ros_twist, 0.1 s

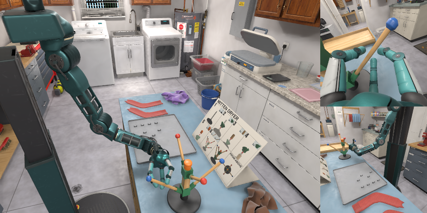R 287 -434 143, -48 -86 -19, -59 47 -66, 29, tips 0 -31 152, 17 10 155, -15 9 152. Base. Camera 7 -872 834, 45 73 -52, 85 -52 1

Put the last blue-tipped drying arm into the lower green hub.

twist: {linear: {x: 0.006, y: 0.040, z: 0.018}, angular: {x: 0.00, y: 0.00, z: 0.00}}
gripper: {position: 0.029}
thumb: {thumb_x: 0.000, thumb_y: 0.000, thumb_z: 0.000}
index: {index_x: 0.000, index_y: 0.000, index_z: 0.000}
middle: {middle_x: 0.000, middle_y: 0.000, middle_z: 0.000}
cmd_vel: {linear: {x: 0.000, y: 0.000}, angular: {z: 0.00}}
